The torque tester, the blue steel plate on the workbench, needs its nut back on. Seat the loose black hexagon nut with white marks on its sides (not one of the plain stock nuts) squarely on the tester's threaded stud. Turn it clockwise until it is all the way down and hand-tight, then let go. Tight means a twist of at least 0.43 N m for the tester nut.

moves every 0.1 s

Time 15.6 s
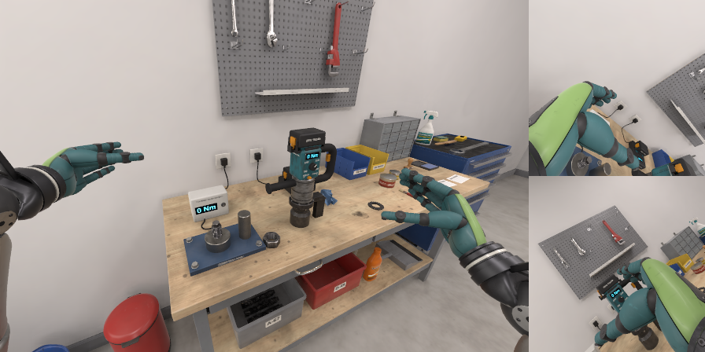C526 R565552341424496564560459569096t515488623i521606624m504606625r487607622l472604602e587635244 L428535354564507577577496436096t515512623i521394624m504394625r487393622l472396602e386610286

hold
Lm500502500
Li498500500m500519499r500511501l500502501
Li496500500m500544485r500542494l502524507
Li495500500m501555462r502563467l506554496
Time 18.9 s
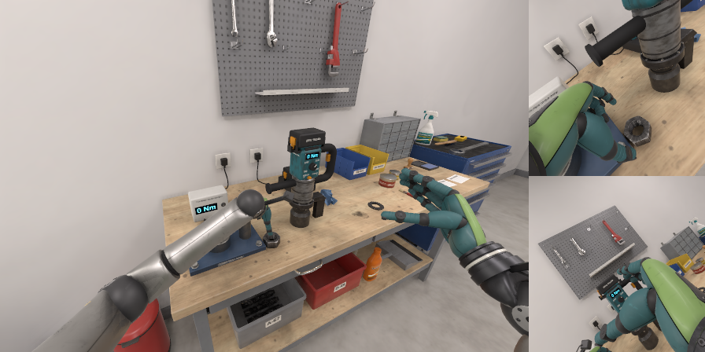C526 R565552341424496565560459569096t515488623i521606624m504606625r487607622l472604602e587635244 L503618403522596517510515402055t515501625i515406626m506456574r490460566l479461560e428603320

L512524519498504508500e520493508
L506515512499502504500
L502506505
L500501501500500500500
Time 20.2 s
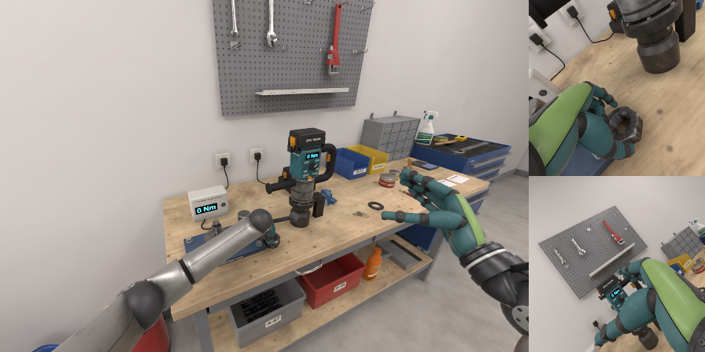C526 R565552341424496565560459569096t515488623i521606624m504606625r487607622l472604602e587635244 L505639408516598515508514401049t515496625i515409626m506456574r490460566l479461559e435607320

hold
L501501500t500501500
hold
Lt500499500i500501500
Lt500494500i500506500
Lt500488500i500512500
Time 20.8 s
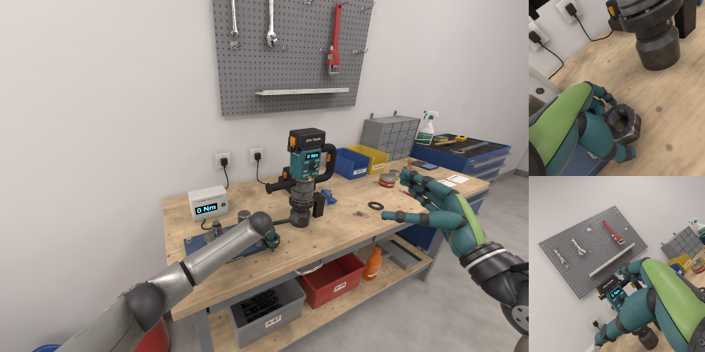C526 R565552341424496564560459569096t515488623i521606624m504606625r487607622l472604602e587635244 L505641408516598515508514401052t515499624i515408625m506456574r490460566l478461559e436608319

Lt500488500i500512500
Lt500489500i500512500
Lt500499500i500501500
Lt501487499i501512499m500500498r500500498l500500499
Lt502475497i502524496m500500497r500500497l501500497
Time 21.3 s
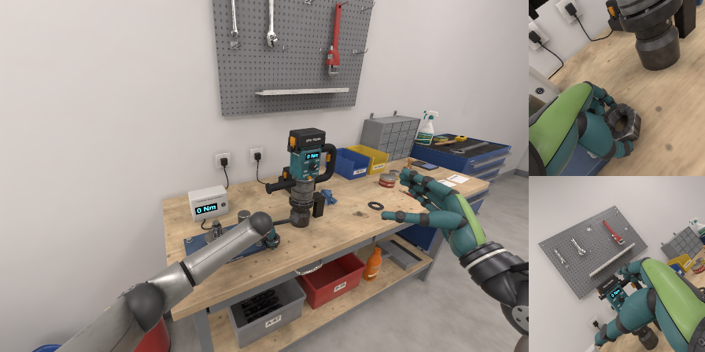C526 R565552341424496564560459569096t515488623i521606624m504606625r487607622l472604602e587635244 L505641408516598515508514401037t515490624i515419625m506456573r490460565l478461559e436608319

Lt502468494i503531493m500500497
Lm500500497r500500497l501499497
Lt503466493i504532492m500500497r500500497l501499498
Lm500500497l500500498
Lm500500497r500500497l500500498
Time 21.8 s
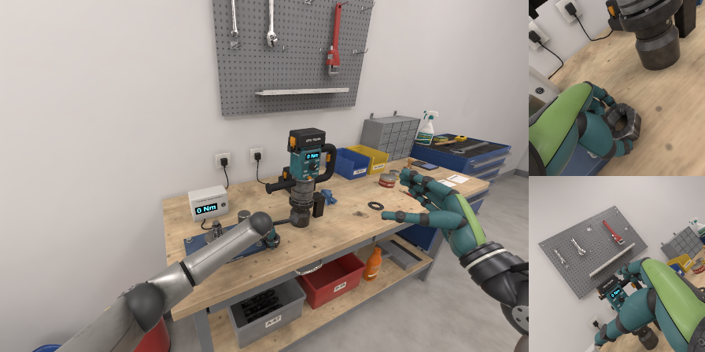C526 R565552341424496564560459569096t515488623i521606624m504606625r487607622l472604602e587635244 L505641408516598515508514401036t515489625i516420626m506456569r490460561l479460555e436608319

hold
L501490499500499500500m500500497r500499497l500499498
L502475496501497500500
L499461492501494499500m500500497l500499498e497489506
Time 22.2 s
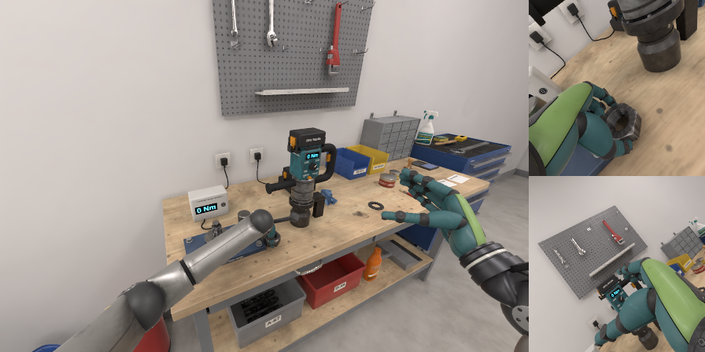C526 R565552340424496564560459569096t515488623i521606624m504606625r487607622l472604602e587635244 L505637407516598515510514401036t515489625i517420626m506456565r491459558l479459553e436607320

L492455487500490500500m500499498r499499498e494487506
L482462483500487500500e489492503
L472471478500484500500
L462480474500482500500r500498499l500499500
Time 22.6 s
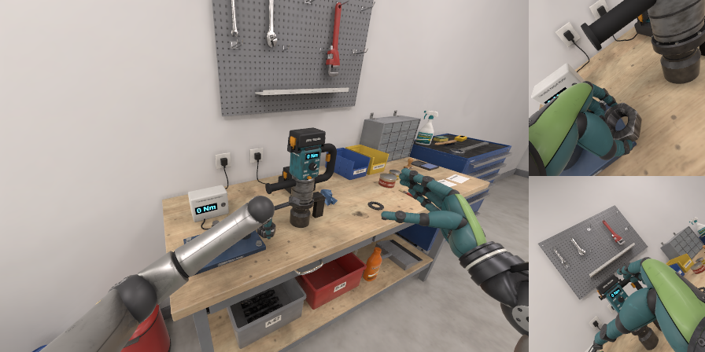C526 R565552341424496564560459569096t515488623i521606624m504606625r487607622l472604602e587635244 L498622400513597518529514405036t515489625i517420626m506455563r490458556l478459551e431604321

L457483473500481500500
L455484474499481501500
L454484476499481501500
L454485477499483500500e475497493
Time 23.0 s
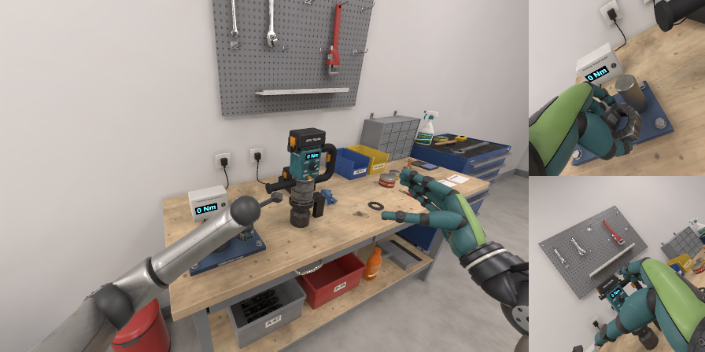C526 R565552340424496564560459569096t515488623i521606624m504606625r487607622l472604602e587635244 L479615389507597521554514417036t514489625i517420626m506455563r490457556l478458551e421605317

L454484478499483500500t505467493m500500499e474495493
L460486481499485501500e479495494
L470488485500489501500e474480499
L481492491500493500500e474472503
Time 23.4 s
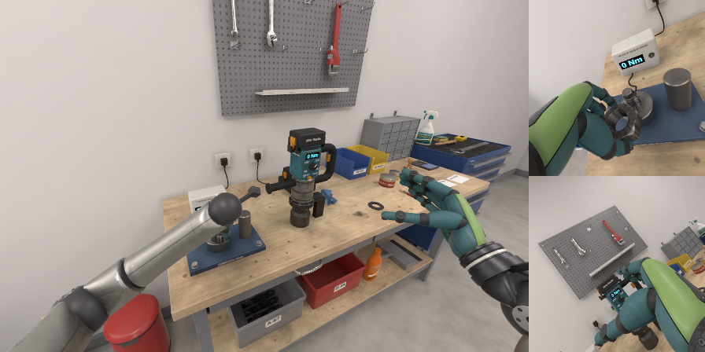C526 R565552340424496564560459569096t515488623i521606624m504606625r487607622l472604602e587635244 L464610381503597522569514429036t516489625i517420626m506455562r490457556l478458551e410601315

L490496496499496500500e486482502
hold
hold
L499498502
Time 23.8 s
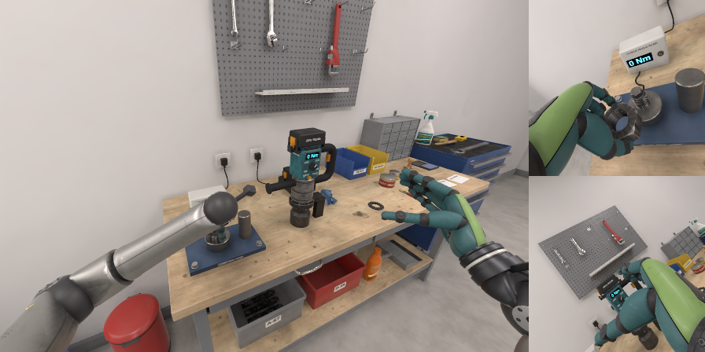C526 R565552341424496564560459569096t515488623i521606624m504606625r487607622l472604602e587635244 L460609379502598522572514432036t516489625i517420626m506455562r490457556l478458551e406596315

L497498513
L495497526
L492497535
L492497537
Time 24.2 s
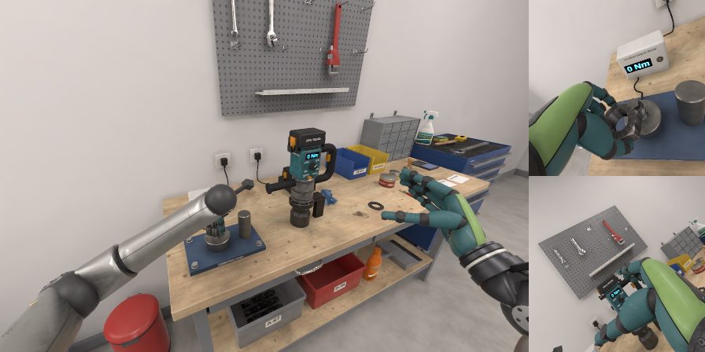C526 R565552341424496565560459569096t515488623i521606624m504606625r487607622l472604602e587635244 L458609389502598521572513432036t516489625i517420626m506455562r490457556l478458551e408595317

L493499532
L495502525
L497506514
L499508505e498500499
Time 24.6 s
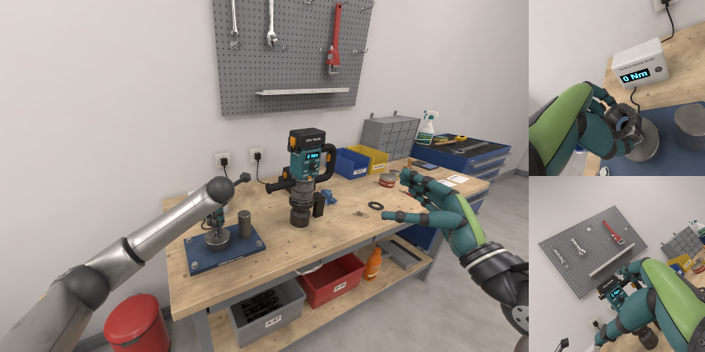C526 R565552341424496565560459569096t515488623i521606624m504606625r487607622l472604602e587635244 L456610400502598521572513432036t516489625i517420626m506455562r490457556l478458551e411594319

L500507500
L500506499
L500506499
L500505499500501500500
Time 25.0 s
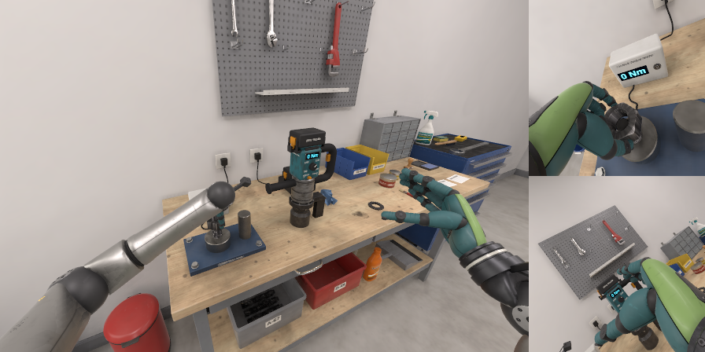C526 R565552341424496564560459569096t515488623i521606624m504606625r487607622l472604602e587635244 L456614400502598522572514432037t516489625i517420626m506455562r490457556l478458551e411595318

L499502500501508500500
L499501501501515500500
L499501501500518500500
L499501501500519500500
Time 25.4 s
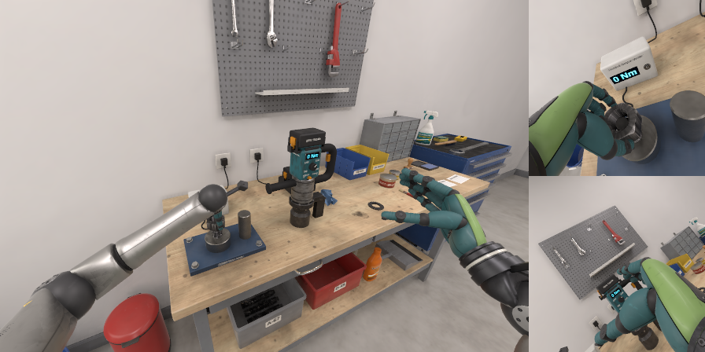C526 R565552341424496564560459569096t515488623i521606624m504606625r487607622l472604602e587635244 L455615400506598521559513420037t517489625i516420625m506455562r490457556l478458551e405595316

L499500501501519500500
L499500501501518500500
L499500500501511500500
hold
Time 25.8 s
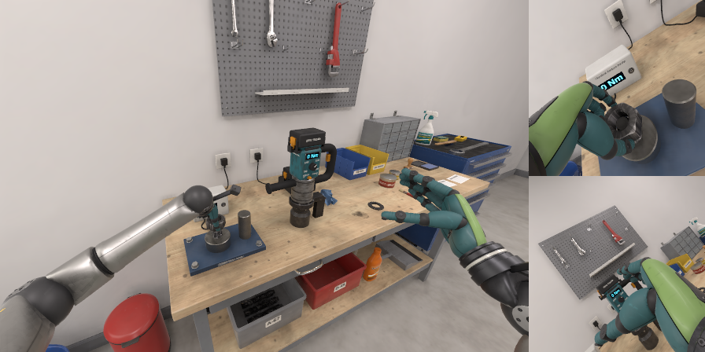C526 R565552341424496564560459569096t515488623i521606624m504606625r487607622l472604602e587635244 L455615400511597519539514409037t518489625i516420626m506455562r490457556l478458551e399593312

hold
Lt500466492i502531492
L500501500t500474495i501524495
L500502501500502501500t500491499i501508499
L500502501500503501500t500501500i501500500
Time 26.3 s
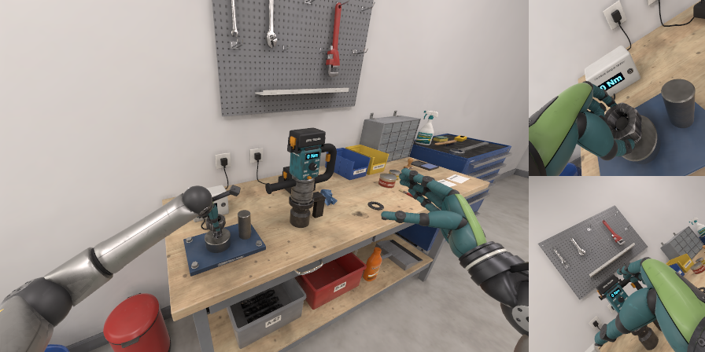C526 R565552341424496564560459569096t515488623i521606624m504606625r487607622l472604602e587635244 L455615401511597519537514408037t518490624i515420625m506455562r490457556l478458551e398593312

L500501500500503500500t500501500i501499500
L500501500500502500500t500501500i501498500
L500501500500503500500t500501500i501498500
Lt499505500i500495500m500500502r500501501l500501501
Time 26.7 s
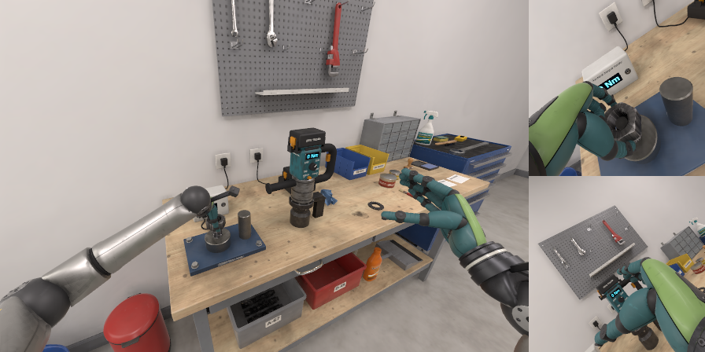C526 R565552341424496564560459569096t515488623i521606624m504606625r487607622l472604602e587635244 L455615400512598519533514407041t519492624i517417625m506455562r490457556l478458551e397593311

L500499500499501500500t498509500i499489500m500501506r500501502l500500503
L502499500497499500500t498512500i499485500m500502507r500502506l500501504
L504498500495498500500t498514499i499485499m500501507r500501504l501502506
L505498500495497500500t498512498i499488498m500500506r500502506
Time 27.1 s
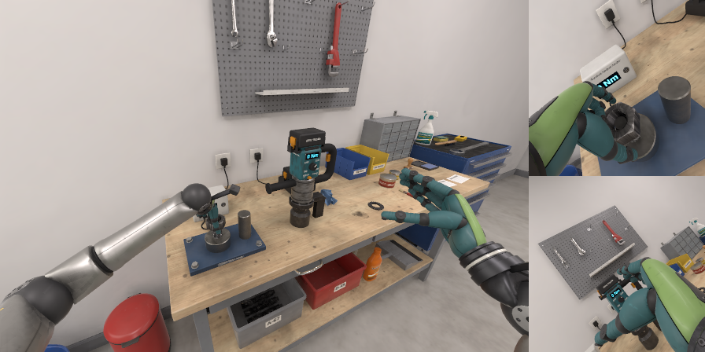C526 R565552341424496565560459569096t515488623i521606624m504606625r487607622l472604602e587635244 L456615400512598515534510407061t516505624i516401625m506457570r490459561l478459555e399593313

L505498500494497500500r500501505l500500502e509495508
L505498499493497500500i500497499l500500502
L505497500493496500500t500501500m500500501
L505498500493496500500m500500501r500500501l501501502
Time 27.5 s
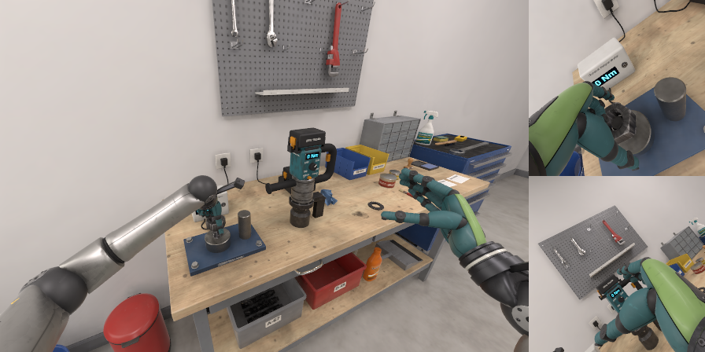C526 R565552341424496565560459569096t515488623i521606624m504606625r487607622l472604602e587635244 L458614400512599507538502408072t515512623i515395624m506457573r490460565l478460558e404591316

L505498500494497500500
L505498499494498500500
L504498499495498500500
L505498498496498500500
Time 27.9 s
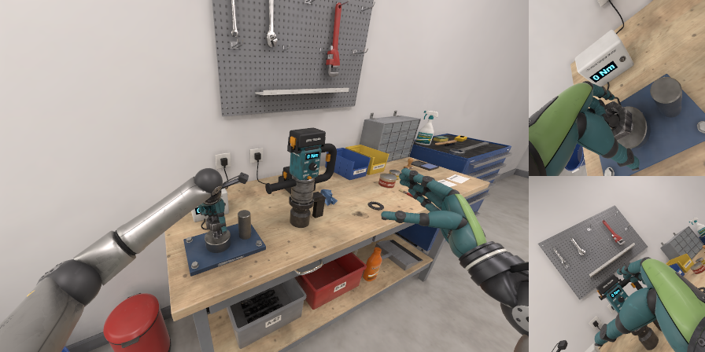C526 R565552341424496565560459569096t515488623i521606624m504606625r487607622l472604602e587635244 L460613399512599497543493410072t515512623i515395624m506457574r490460566l479461560e408590319

L516499490
L527500480
L523501475
L511501472i499503501
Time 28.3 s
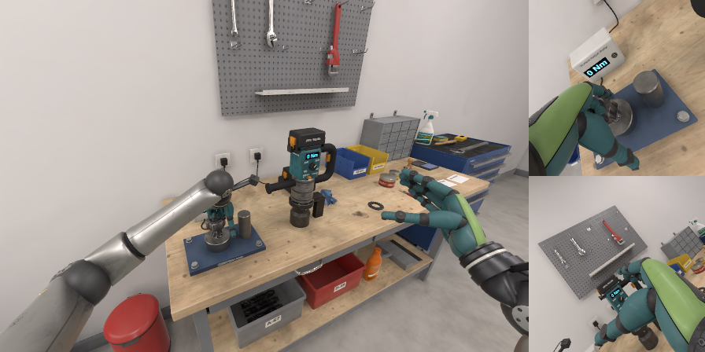C526 R565552341424496564560459569096t515488623i521606624m504606625r487607622l472604602e587635244 L469613392512599496543492410074t515512623i517390622m506457574r490460566l479461560e411592320

L495501472
L482501474i497505502
L469501482i492505501e470496484
L462502493i490500499
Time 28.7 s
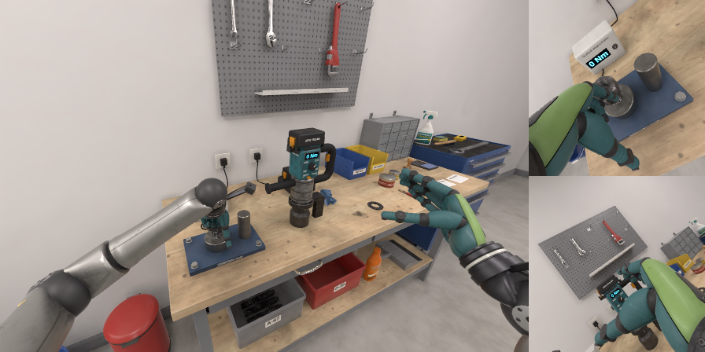C526 R565552341424496564560459569096t515488623i521606624m504606625r487607622l472604602e587635245 L465613382512599497541492409067t515512623i520404627m506457574r490460566l479461560e403593315

R499500501 L465503508i492491496
L475501520i496485495
L489501527i498483494
L503500530i500484494
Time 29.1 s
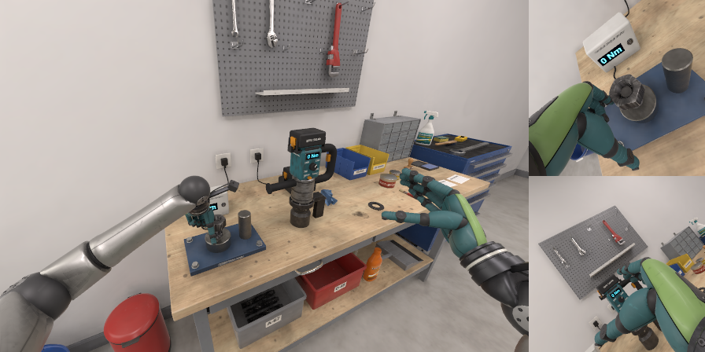C526 R565552340424496565560459569096t515488623i521606624m504606625r487607622l472604602e587635245 L454614388512599496544491411069t515512623i511400625m506457574r490460566l479461560e399591313

R500501501 L519500526i502487495
L530501518i503492497
L533501505i505497500
L531501494i506502502
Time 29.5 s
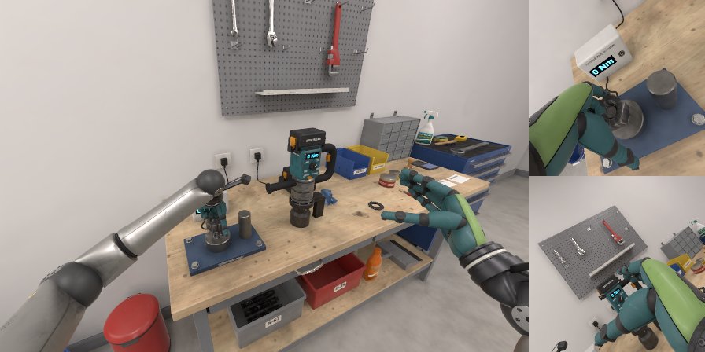C526 R565552341424496565560459569096t515488623i521606624m504606625r487607622l472604602e587635244 L463613395512599496544491411077t515512623i513384619m506457574r490460566l479461560e409591319

L523502483i504506504
L511502475i502510505e495503496
R500499499 L496502471i499512505
L481502473i498511504
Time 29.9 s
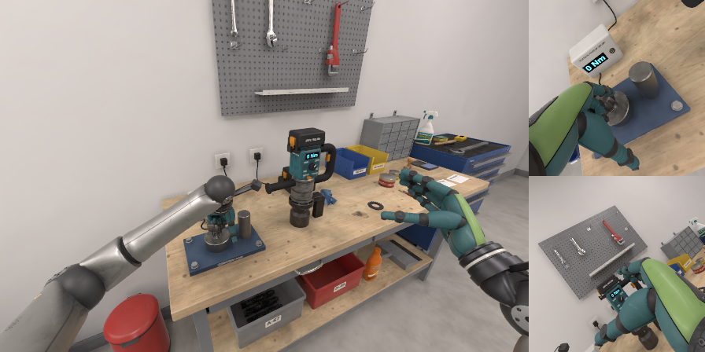C526 R565552341424496564560459569096t515488623i521606624m504606625r487607622l472604602e587635244 L470613388512599497543492410075t515512623i521388622m506457574r490460566l479461560e408593318

L469503484i494509503
L463503495i492501500
L466502508i493491497
L475501519i495486495
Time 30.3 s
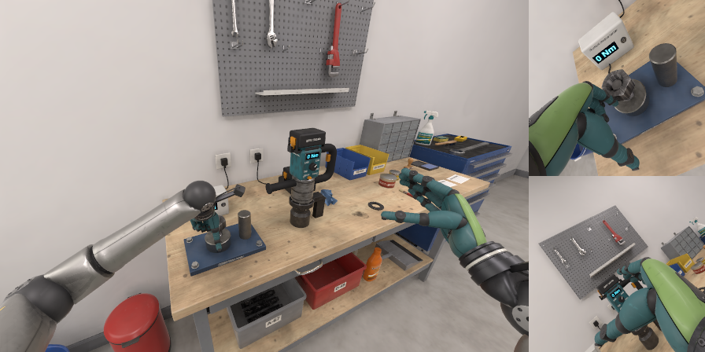C526 R565552341424496564560459569096t515488623i521606624m504606625r487607622l472604602e587635245 L457614382512599496543491410064t515512623i516410628m506457574r490460566l479461560e398592312

L489500528i496482494
R500501501 L503500531i499484494
L518501526i501488496
L528500518i503496499
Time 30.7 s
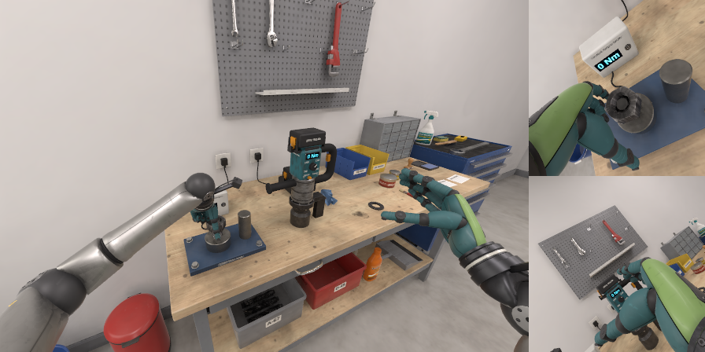C526 R565552340424496565560459569096t515488623i521606624m504606625r487607622l472604602e587635244 L457615393512599495544491411075t515512623i510389620m506457574r490460566l479461560e404592316

R501500500 L532500506i504504502
L530500494i505510505e516500508
L522500482i504514506
L511501475i502517506
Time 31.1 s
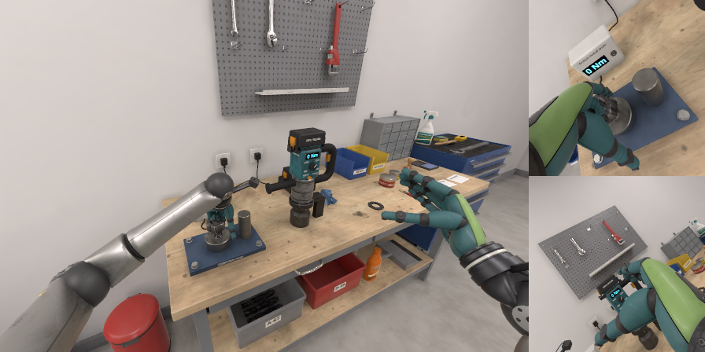C526 R565552340424496565560459569096t515488623i521606624m504606625r487607622l472604602e587635244 L468614393512599496544491410076t515512623i516387620m506457574r490460566l479461560e411592320

L495501472i499517505
L481501475i499514504
L470501483i496507502
L466501494i496501500
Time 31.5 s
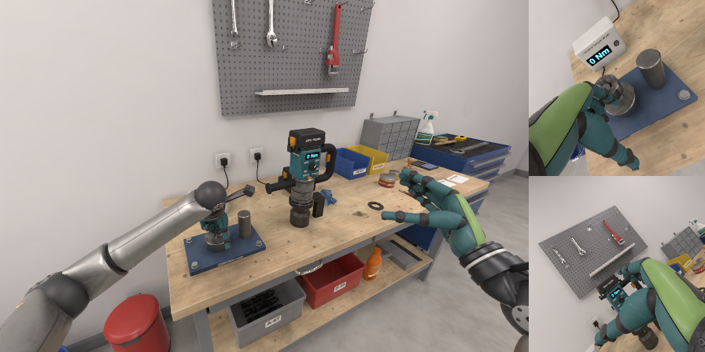C526 R565552341424496564560459569096t515488623i521606624m504606625r487607622l472604602e587635245 L464615382512599496543492410064t515512623i519411628m506457574r490460566l479461560e403594315

L470502508i497497499
L477502518i497494498
L489502526i498490498
L503503530i500487498
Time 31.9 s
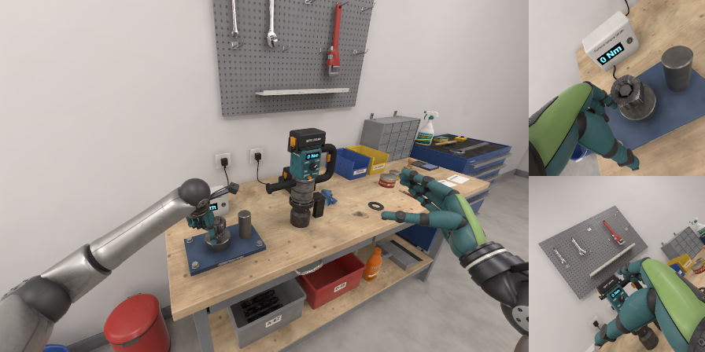C526 R565552341424496565560459569096t515488623i521606624m504606625r487607622l472604602e587635245 L454615387511599496544491411063t515512623i512412627m506457574r490460566l479461560e399592313

L519502527i502489498
L532501519i504496500
R501500500 L536500506i505505502e524499513
L534500493i506511505
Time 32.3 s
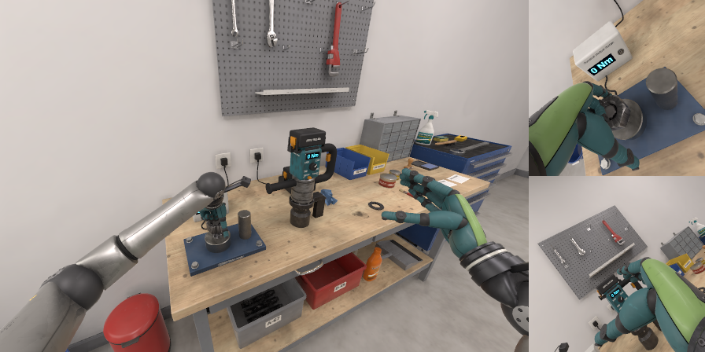C526 R565552340424496565560459569096t515488623i521606624m504606625r487607622l472604602e587635244 L463615395512599496544491411074t515512623i514389621m506457574r490460566l479461560e410592319

L522500481i503516505
L509501474i500514504
R500500499 L494501472i499511502
L482501475i499506501
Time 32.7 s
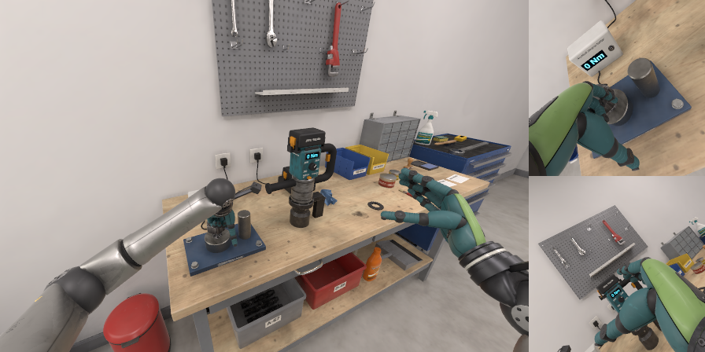C526 R565552341424496564560459569096t515488623i521606624m504606625r487607622l472604602e587635244 L469616386512599496543492410066t515512623i520406627m506457574r490460566l479461560e408594318

R500500500 L471501484
L468501492i498498500
L478501498i497495499
Li497493499
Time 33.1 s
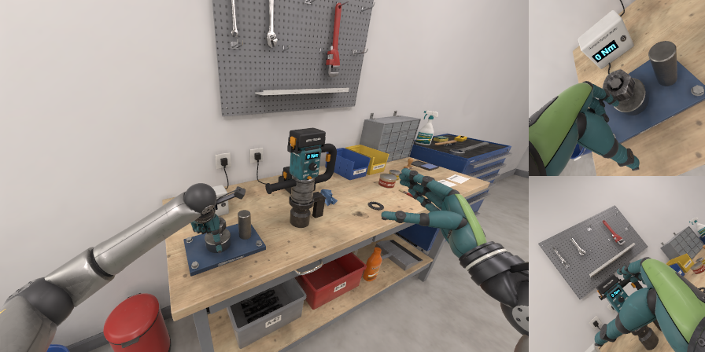C526 R565552341424496564560459569096t515488623i521606624m504606625r487607622l472604602e587635244 L459616381512599496543492410064t515512623i518410628m506457574r490460566l479461560e399594312

Li496493498
Li497492498
R499500500 L498501502i497492498
Li499491498
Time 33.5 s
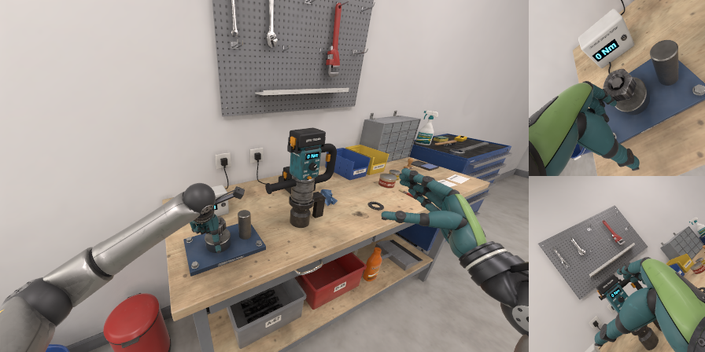C526 R565552341424496565560459569096t515488623i521606624m504606625r487607622l472604602e587635244 L458616381512599496543491410065t515512623i514408627m506457574r490460566l479461560e399594312

L496501504
L489501512i501491498
L485501521
L493502528i503490498
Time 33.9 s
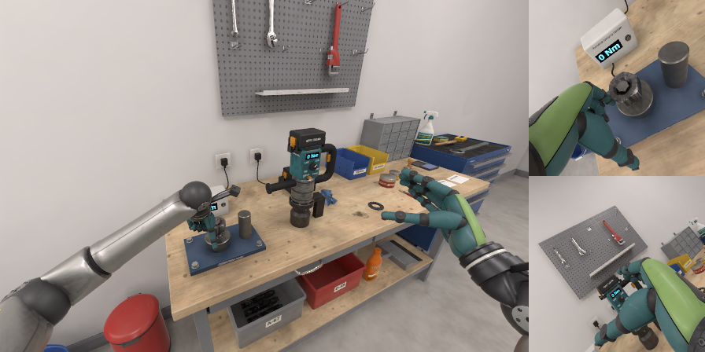C526 R565552340424496565560459569096t515488623i521606624m504606625r487607622l472604602e587635245 L454616385511599496544491411067t515512623i512404626m506457574r490460566l479461560e398593312

L507501529i504492498
L522501525i505495499e525498517
L531500516i507501501
L534500504i506507503
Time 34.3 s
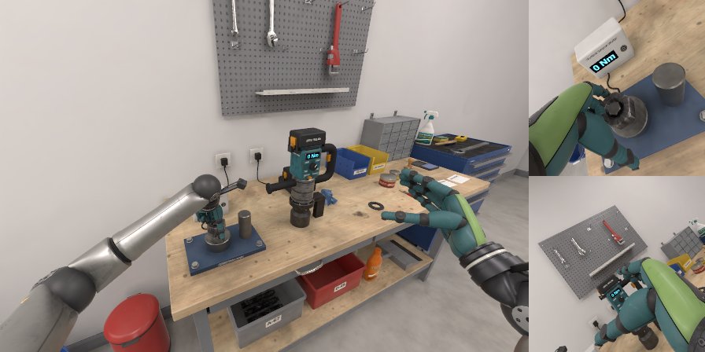C526 R565552340424496565560459569096t515488623i521606624m504606625r487607622l472604602e587635244 L461617395512599496544491411075t515512623i515389621m506457574r490460566l479461560e408592318

L530500491i504511504
L521501480i501513504
L507501474i500513504
L492501472i498512503
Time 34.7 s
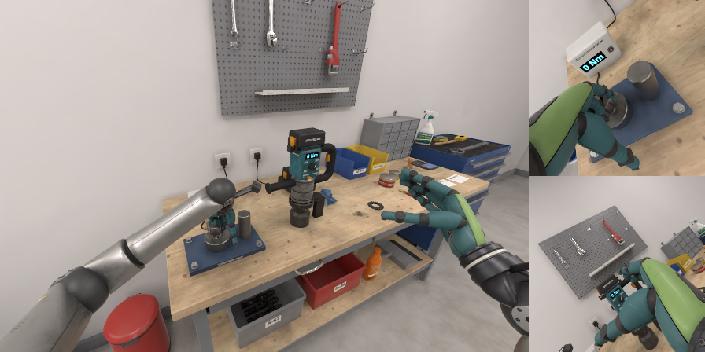C526 R565552340424496564560459569096t515488623i521606624m504606625r487607622l472604602e587635244 L470617390512599496543491410071t515512623i520397624m506457574r490460566l479461560e410595318

L480501476i496510502
R500500500 L470501486i495505501
L466501497i495500500e473493486
L470502510i497496499e482492491
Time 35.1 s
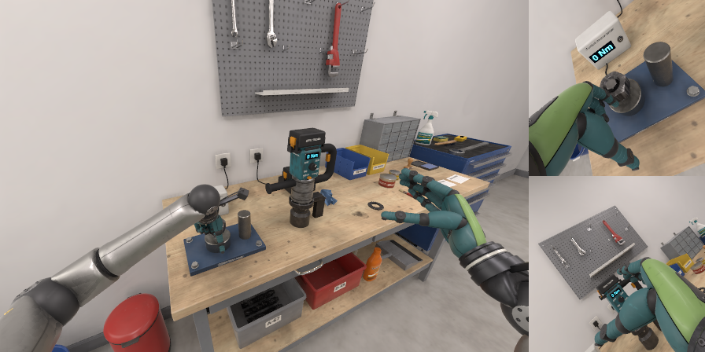C526 R565552341424496564560459569096t515488623i521606624m504606625r487607622l472604602e587635244 L460617382512599496543492410063t515512623i517413628m506457574r490460566l479461560e400594312

L479502519i497493498e494494498
R500500501 L493502527i499490498
L506502530i501487498
L522502526i502489498
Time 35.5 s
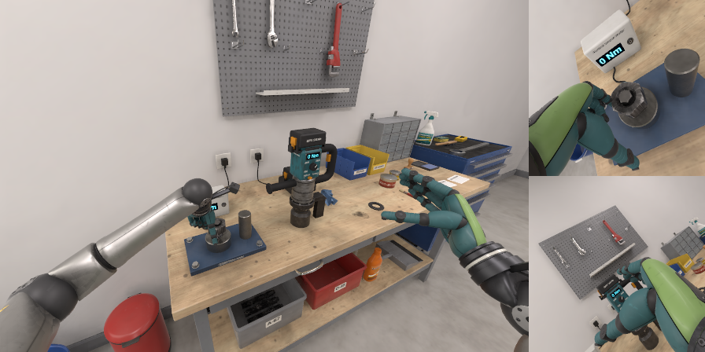C526 R565552341424496565560459569096t515488623i521606624m504606625r487607622l472604602e587635245 L454617390511599496545491411065t515512623i511407626m506457574r490460566l479461560e401593314

L533501516i504498500
L536500503i506506503
L532500491i506513505
L522501479i503517505
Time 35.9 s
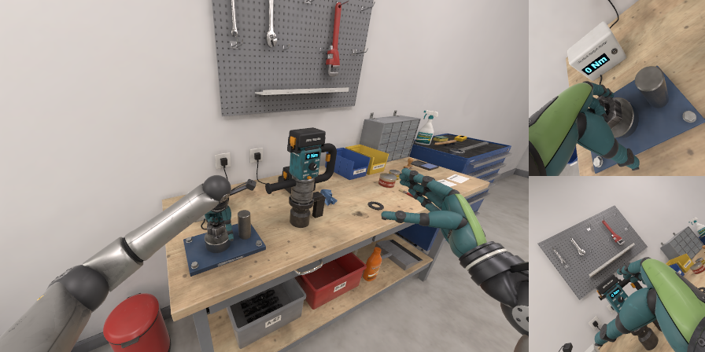C526 R565552340424496565560459569096t515488623i521606624m504606625r487607622l472604602e587635244 L466617395512599496544491411074t515512623i517390622m506457574r490460566l479461560e411594319

L508502473i500515504
L491501473i500510502
R500500499 L480501476i497506501e473499486
L471501486
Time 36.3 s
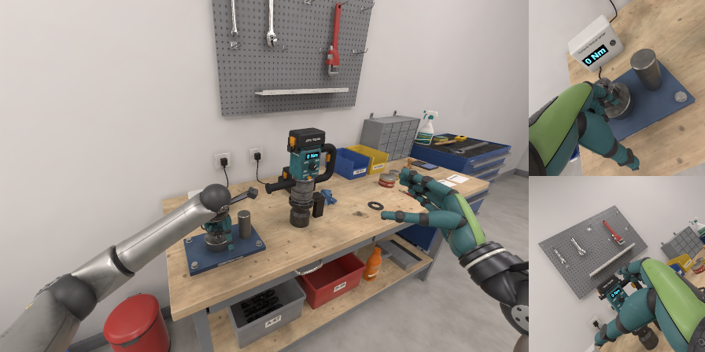C526 R565552341424496564560459569096t515488623i521606624m504606625r487607622l472604602e587635244 L466618383512599496543492410064t515512623i520410627m506457574r490460566l479461560e405596315

R500500500 L467501496i496498500
L469502509i497495499
L479502520i497493499
L492502528i498490498
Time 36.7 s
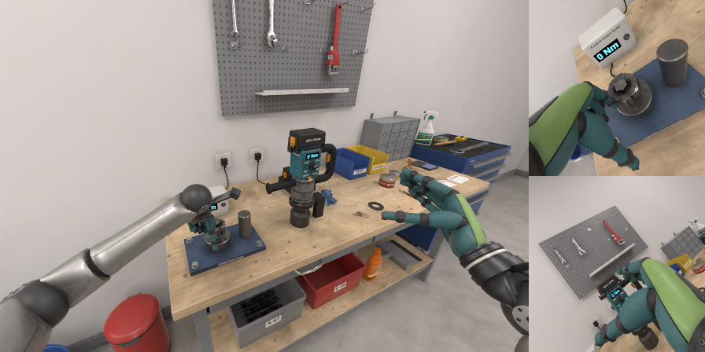C526 R565552341424496564560459569096t515488623i521606624m504606625r487607622l472604602e587635245 L456618384511599496543492410062t515512623i515414628m506457574r490460566l479461560e398594311

L507502530i500488498
L522501525i502489498
L533501516i504497500
R501500500 L537500504i506505502
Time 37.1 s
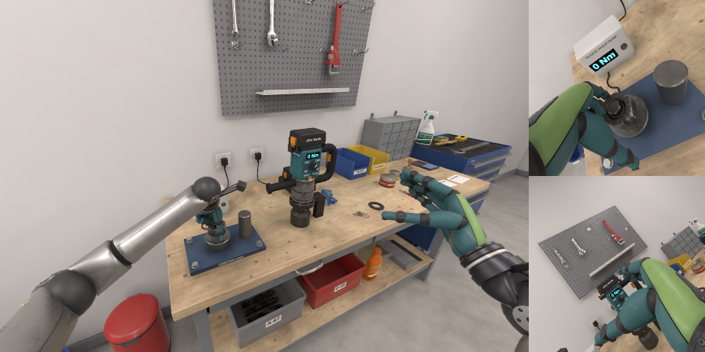C526 R565552340424496565560459569096t515488623i521606624m504606625r487607622l472604602e587635244 L460618395512599496545491411074t515512623i511390621m506457574r490460566l479461560e408594317

L532500491i506512505
L521501479i503515505
R499500499 L507502473i500513504e491503494
L491501473i499511503
